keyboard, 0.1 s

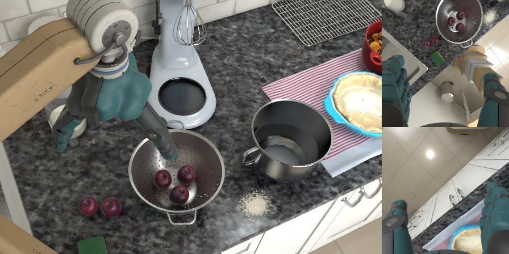R 658 939 540, 0 100 0, -95 0 32, 156, tips 0 -96 181, 43 93 184, 14 93 184, -14 93 184, -43 93 184. L -85 691 466, 1 100 -1, 96 -2 -28, 156, tips 0 95 180, 43 -92 184, 14 -92 184, -14 -92 184, -43 -92 184. Camera 1136, 5 81 58, 100 -7 0

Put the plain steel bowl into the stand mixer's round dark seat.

L> d1 f3 w1 k1 q5 l1 x1 thumb 0 -4 2 index 0 3 1 middle 0 3 1 ring 0 3 1 little 0 3 1
